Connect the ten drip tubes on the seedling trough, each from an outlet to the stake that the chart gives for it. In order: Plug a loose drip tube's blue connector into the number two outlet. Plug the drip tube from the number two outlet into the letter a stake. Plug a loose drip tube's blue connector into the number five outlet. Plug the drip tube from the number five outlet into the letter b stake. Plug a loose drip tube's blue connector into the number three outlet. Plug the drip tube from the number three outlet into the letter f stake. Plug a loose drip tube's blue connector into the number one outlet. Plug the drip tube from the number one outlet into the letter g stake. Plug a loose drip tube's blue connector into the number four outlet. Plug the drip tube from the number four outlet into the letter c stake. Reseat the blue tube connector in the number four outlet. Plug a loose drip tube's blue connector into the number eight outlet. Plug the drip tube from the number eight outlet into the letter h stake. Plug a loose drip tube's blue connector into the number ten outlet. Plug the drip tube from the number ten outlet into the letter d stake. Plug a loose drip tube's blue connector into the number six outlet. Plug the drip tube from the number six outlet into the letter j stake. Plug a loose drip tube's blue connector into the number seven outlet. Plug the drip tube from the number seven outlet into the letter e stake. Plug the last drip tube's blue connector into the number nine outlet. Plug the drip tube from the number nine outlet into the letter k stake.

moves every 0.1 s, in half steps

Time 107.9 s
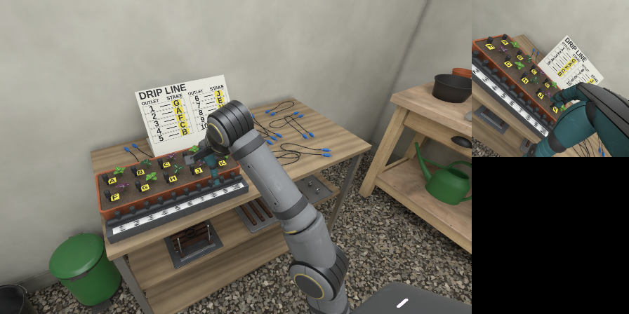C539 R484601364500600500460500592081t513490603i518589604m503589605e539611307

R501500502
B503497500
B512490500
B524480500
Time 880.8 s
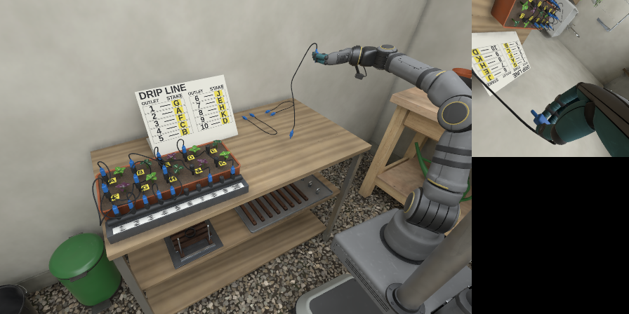C539 R574569482448507585415500448008t513529605i517549605m503549605e642574385

Ri500489496 B445557500
B445557500
B445557500
B446556499
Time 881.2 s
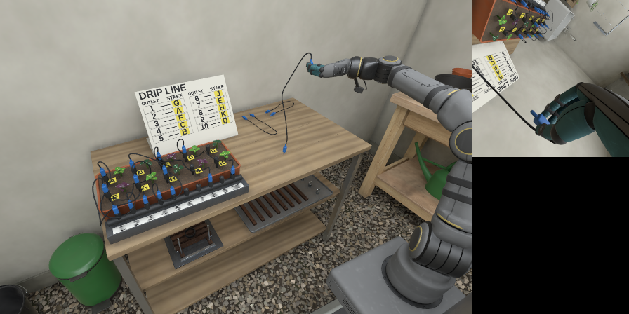C539 R562569453448507585415500448008t513528605i518549605m503549605e630574356

B447554499
B449552500
B452550500
B455547500
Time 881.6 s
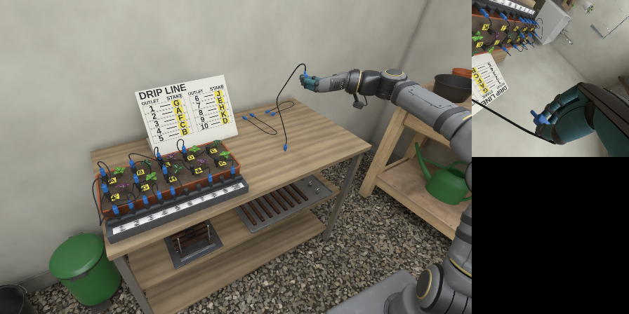C539 R551569426448507585415500448008t513528605i518549605m503549605e619574329

B458543499
B461539500
B466535500
B470531500
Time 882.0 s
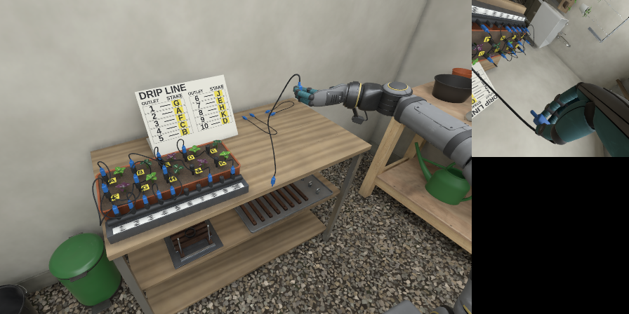C539 R543569406448507585415500448008t513528605i518549605m503549605e610574308

B475526499
B480520500
B486515500
B491510500
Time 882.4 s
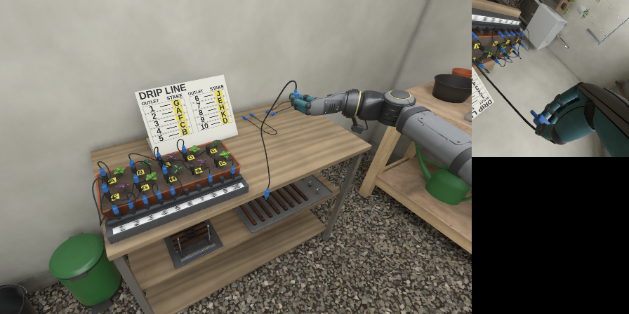C539 R539569397448507585414500448008t513528605i518549605m503549605e606574297

B496505500
B499508500
B500519500
B499535499
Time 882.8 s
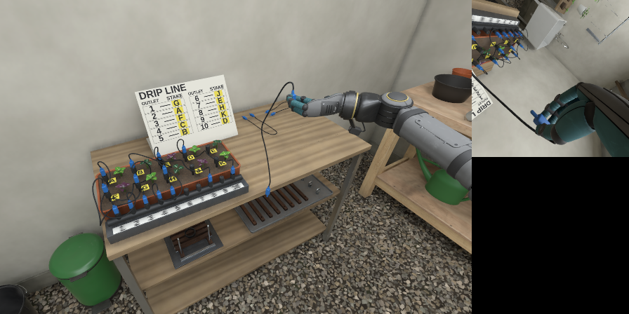C539 R536569395448507585415499448008t513528605i518549605m503549605e602574294

B499548500
B499558500
B499564500
B498566499
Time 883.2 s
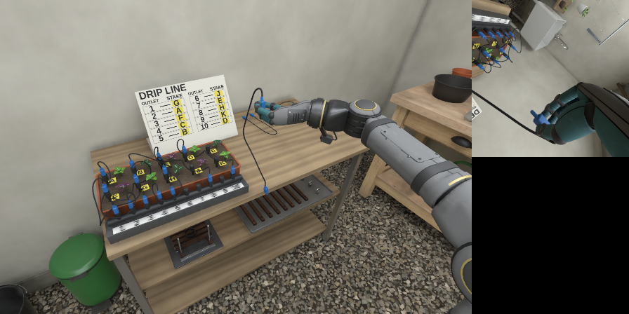C539 R514569385448507585414500448008t513528605i518549605m503549605e583574285

B498565499
B499559499
B499550500
B499538500
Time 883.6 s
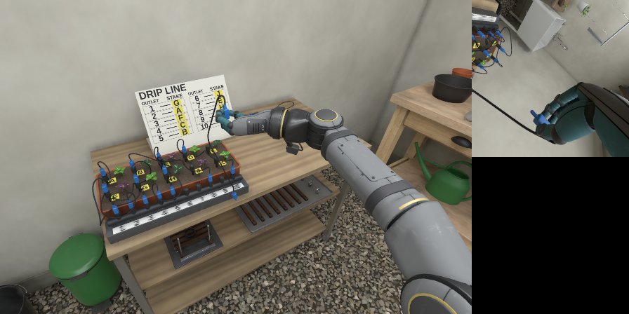C539 R493569375448507585414500448008t513528605i518549605m503549605e562574275

B499523500
hold
hold
hold
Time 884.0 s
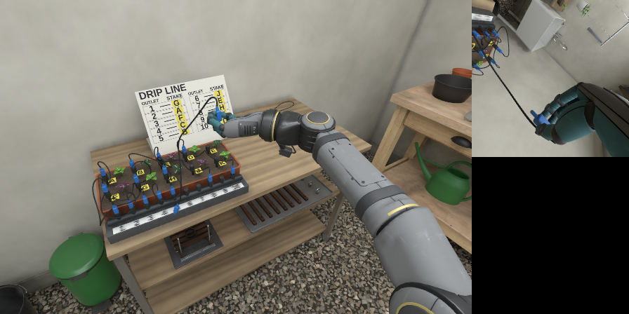C539 R491569374449507585414500448008t513528605i518549605m503549605e556574273

hold
hold
hold
hold
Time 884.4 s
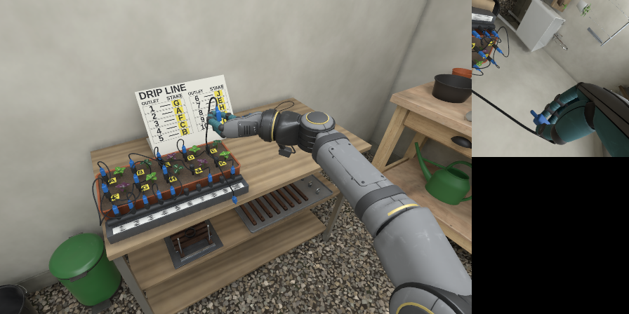C539 R490569374448507585414500448008t513528605i518549605m503549605e556574273

hold
hold
hold
hold
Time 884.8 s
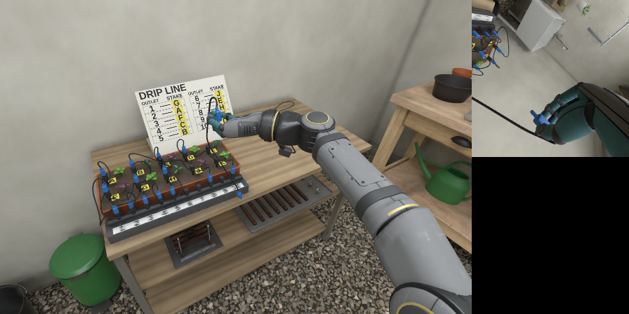C539 R490569374448507585414500448008t513528605i518549605m503549605e556574273

hold
hold
hold
hold
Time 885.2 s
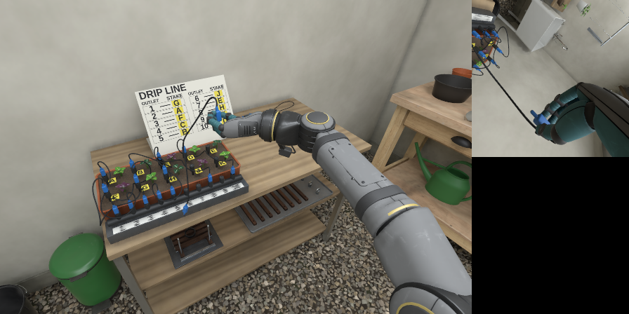C539 R490569374448507585414500448008t513528605i518549605m503549605e556574273

hold
hold
hold
hold
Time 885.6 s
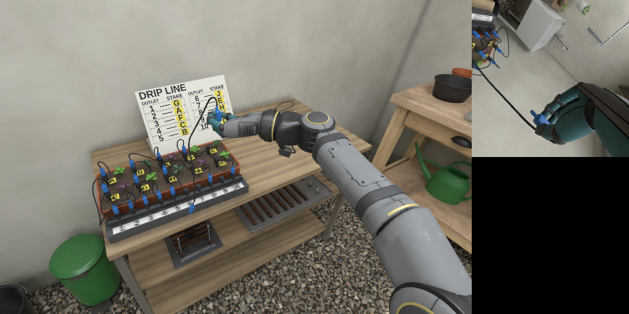C539 R490569374448507585414500448008t513528605i518549605m503549605e556574273

hold
hold
hold
hold
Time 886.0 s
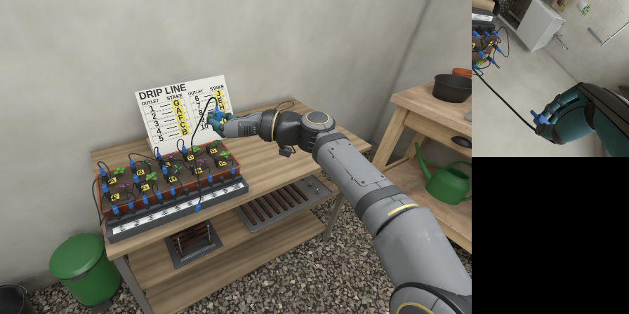C539 R490569374448507585414500448008t513528605i518549605m503549605e556574273

hold
hold
hold
hold
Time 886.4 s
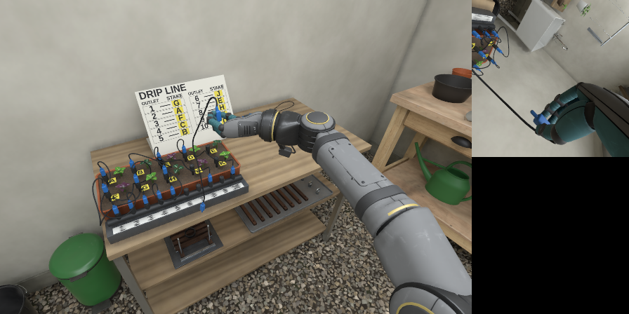C539 R490569374448507585414500448008t513528605i518549605m503549605e556574273

hold
hold
hold
hold
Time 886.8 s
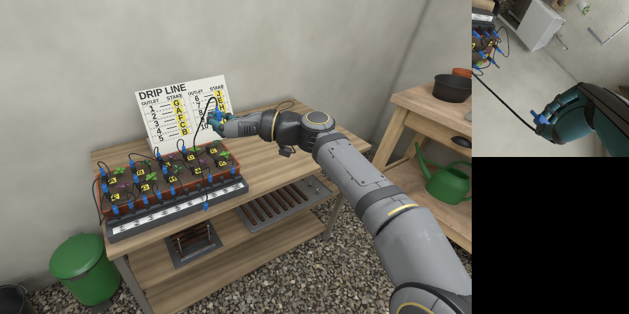C539 R490569374448507585414500448008t513528605i518549605m503549605e556574273

hold
hold
hold
R494514495e528506504
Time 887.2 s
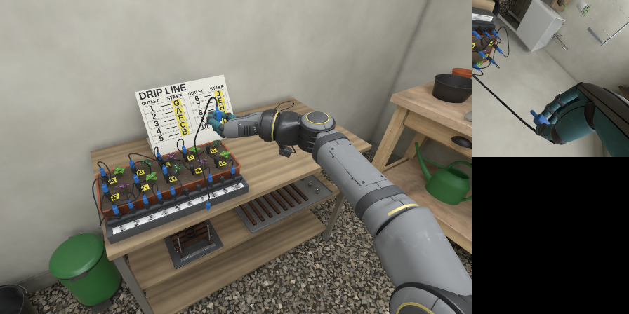C539 R490569374448507585414500448008t513528605i518549605m503549605e556574273

R490526488e554512507
R485542477e584524511
R481552464500498500500e600534513
R475562451e607546517
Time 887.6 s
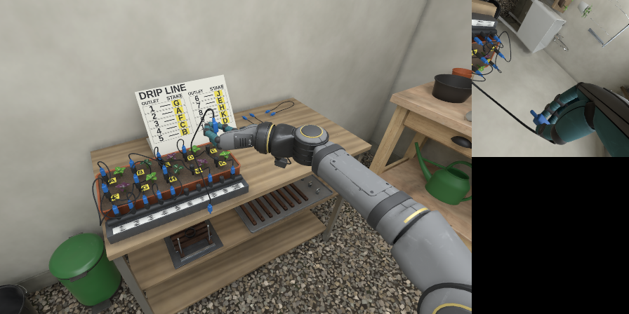C539 R488576372449508585414499449008t513528605i518549605m503549605e566577274

R469570443
R466576441
R465584446502498501500
R465592458
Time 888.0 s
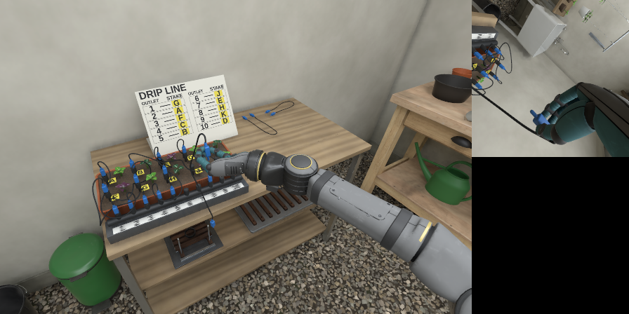C539 R483589363448507585414500448008t513528605i518549605m503549605e580584277

R466598470
R467602479
R468606484
R467606487
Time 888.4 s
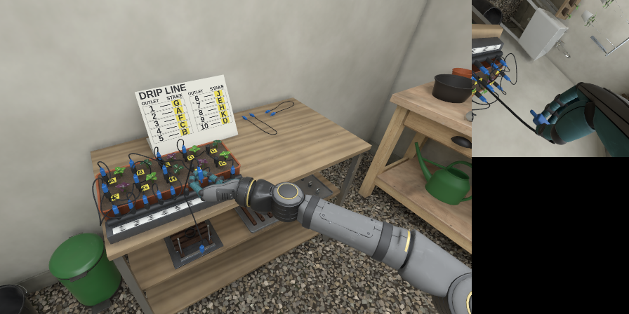C539 R478604359448507585415499448008t513528605i518549605m503549605e588597286

R466606489
R466606489
R467606493
R468606503502498501500
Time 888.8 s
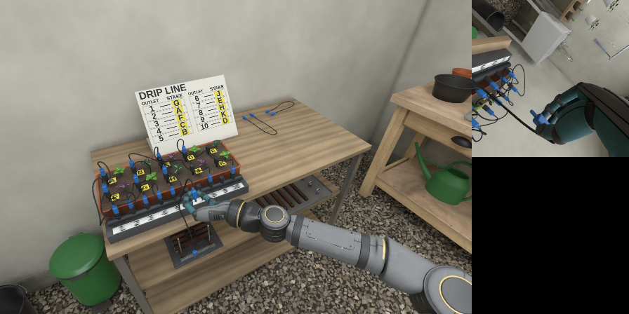C539 R473620358448507585415499448008t513528605i518549605m503549605e589611294

R468602520505500503500
R470596540508500506500
R471586557512500507500
R474576568513500509500
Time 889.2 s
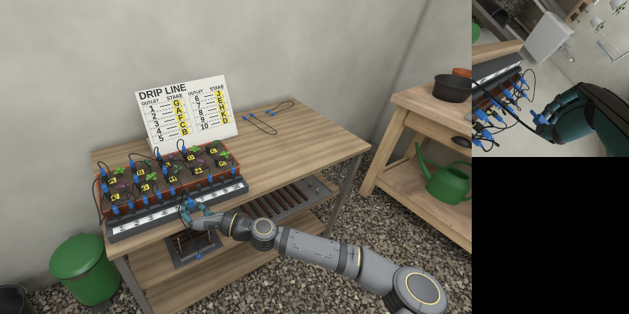C539 R469634364447501585415499447008t513528605i518549605m503549605e586628301

R477568569512500507500
R480558560510500505500e457604517
R486544546509500504500
R492530529
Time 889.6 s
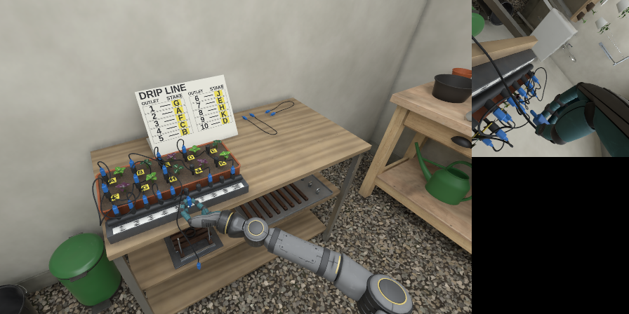C539 R466642373447495585415500447008t513528605i518549605m503549605e580644305

hold
hold
hold
hold
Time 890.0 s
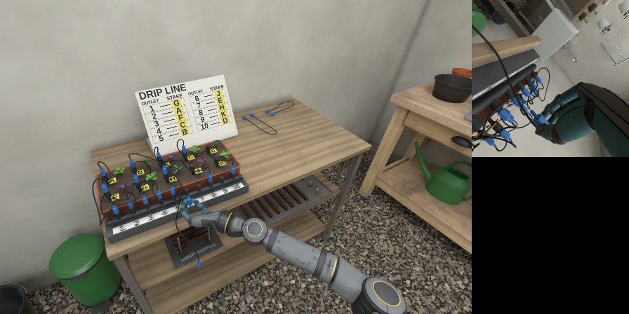C539 R465643374447494585415500447008t513528605i518548605m503549605e578648305

hold
hold
hold
hold
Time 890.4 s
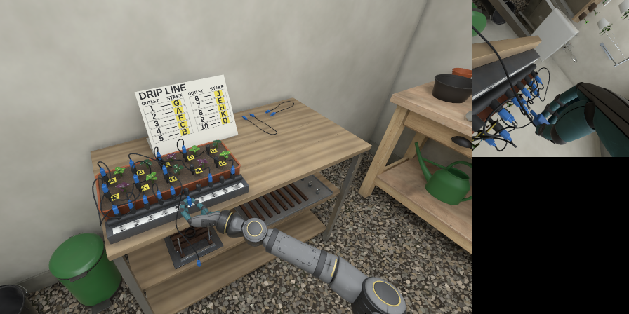C539 R465643374447494585415500447008t513528605i518548605m503549605e578648305

hold
hold
hold
hold
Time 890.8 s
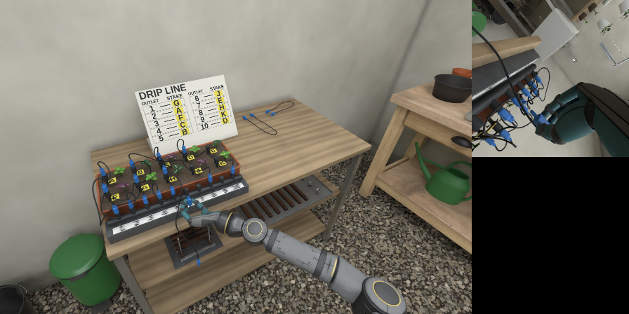C539 R465643374447494585415500447008t513528605i518549605m503549605e578648305

hold
hold
hold
hold
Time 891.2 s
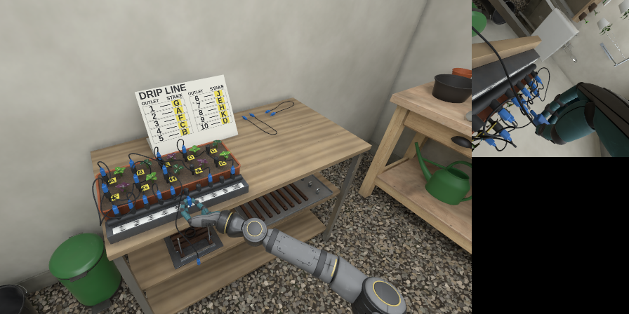C539 R465643374447494585415500447008t513528605i518549605m503549605e578648305

hold
hold
hold
hold
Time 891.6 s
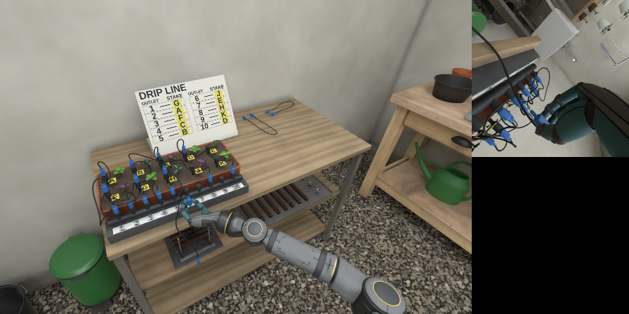C539 R465643374447494585415500447008t513528605i518548605m503549605e578648305

hold
hold
hold
R498500509501500502500
R495500518
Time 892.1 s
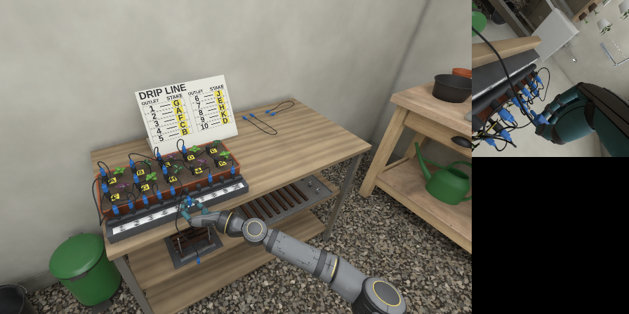C539 R465643374447494585415500447008t513528605i518548605m503549605e578648305

R491502534503500503500
R488504545
R488508558503498503500
R486510565503498503500
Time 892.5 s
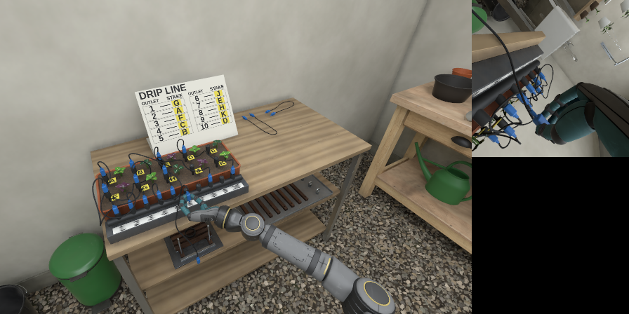C539 R464644380447492584415500447008t513528605i518548605m503549605e573651306

R483512570503498503500
R479512571
R476512567502500501500
R476512559
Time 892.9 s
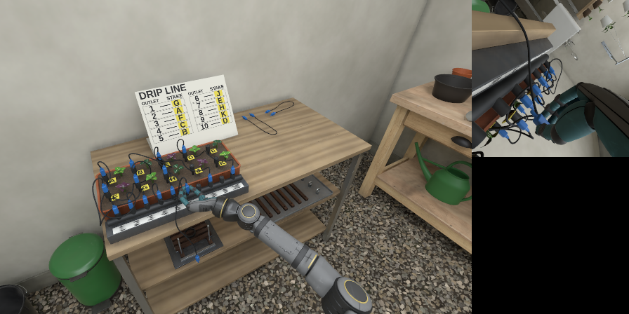C539 R461645389446490584416499446008t513528605i518548605m503549605e562655309

R479510548
R482510537
R488506524
hold
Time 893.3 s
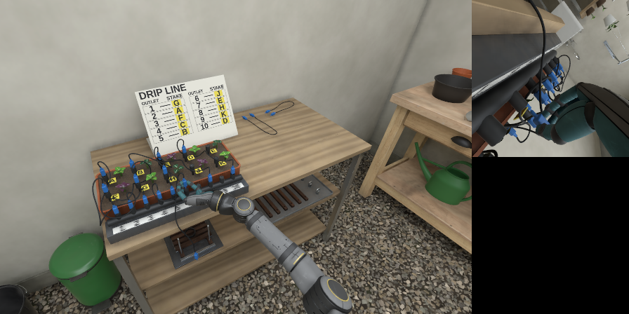C539 R458647397446489584416499446008t513528605i518548605m503549605e553656309

hold
hold
hold
hold
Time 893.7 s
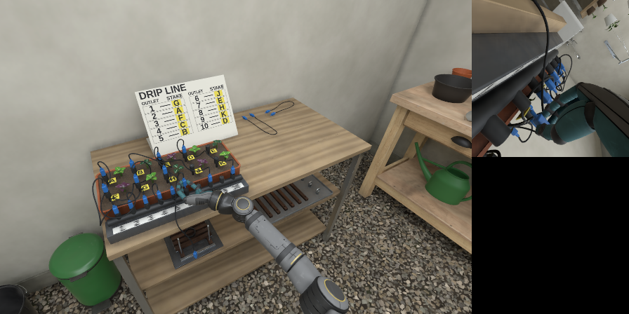C539 R458647398446489584416499446008t513528605i518548605m503549605e551656309

hold
hold
hold
hold
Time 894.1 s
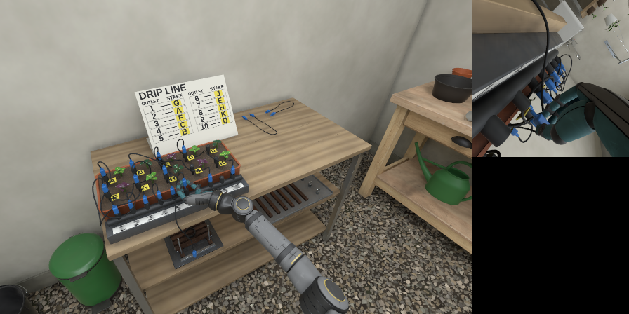C539 R458647398446489584416499446008t513528605i518548605m503549605e551656309

hold
hold
hold
hold
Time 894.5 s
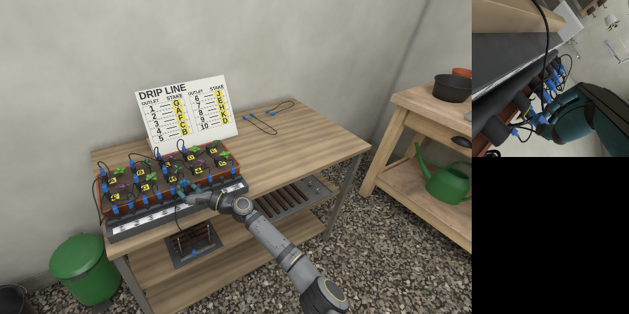C539 R458647398446489584416499446008t513528605i518548605m503549605e551656309

hold
hold
hold
hold
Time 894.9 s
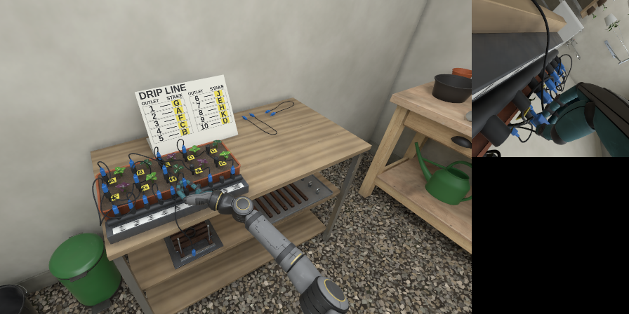C539 R458647398446489584416499446008t513528605i518548605m503549605e551656309

R500500500
R502502501
R502506501
R504510501
R504510501
